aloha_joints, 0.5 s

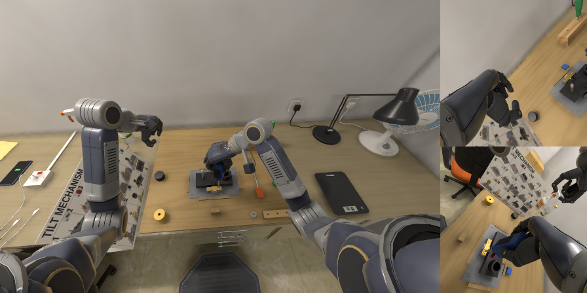R joints 20 34 -42 100 52 -94 -45, 441 -23 239, 10 0 -100, 9 100 1, 33, tips 28 24 124, 19 74 125, 3 70 126, -12 66 121, -28 68 109. L joints 25 42 -24 104 27 -104 -1, 525 200 325, 0 0 -100, -96 28 0, 11, tips 18 -29 107, 17 -65 108, 7 -44 74, -10 -40 66, -22 -39 59. Torso joints 674. Base. Head -4 50. Camera 112 -5 760, 64 -5 -77, -7 -100 0
[0.436, 0.737, -0.420, 1.817, 0.475, -1.806, -0.023, 0.11, 0.018, -0.029, 0.107, 0.017, -0.065, 0.108, 0.007, -0.044, 0.074, -0.010, -0.040, 0.066, -0.022, -0.039, 0.059, 0.345, 0.597, -0.737, 1.739, 0.914, -1.638, -0.792, 0.34, 0.028, 0.024, 0.124, 0.019, 0.074, 0.125, 0.003, 0.070, 0.126, -0.012, 0.066, 0.121, -0.028, 0.068, 0.109, 0.674, 0.000, 0.000, 0.000, -0.074, 0.871]

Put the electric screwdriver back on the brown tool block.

[0.436, 0.736, -0.421, 1.815, 0.474, -1.804, -0.024, 0.11, 0.018, -0.029, 0.107, 0.017, -0.065, 0.108, 0.007, -0.044, 0.074, -0.010, -0.040, 0.065, -0.021, -0.039, 0.060, 0.341, 0.599, -0.738, 1.728, 0.912, -1.636, -0.791, 0.19, 0.022, 0.058, 0.111, 0.020, 0.053, 0.119, 0.005, 0.060, 0.122, -0.012, 0.064, 0.120, -0.028, 0.068, 0.109, 0.674, 0.000, 0.000, -0.001, -0.074, 0.871]
